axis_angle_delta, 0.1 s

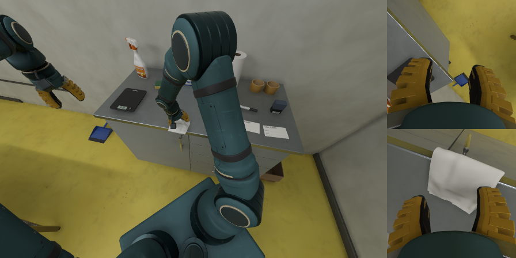R 507 -223 53, 6 -26 -97, 35 91 -22, 62. L 614 142 297, 0 0 -100, 0 100 0, 51. Camera 72 -40 607, 50 -32 -80, -54 -84 0

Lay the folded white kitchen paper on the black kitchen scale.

right position: -1.2 1.4 0.1; rotation: -0.47 0.02 0.88 17.0; gripper: 5.7
left position: 0.0 0.0 0.0; gripper: 4.9
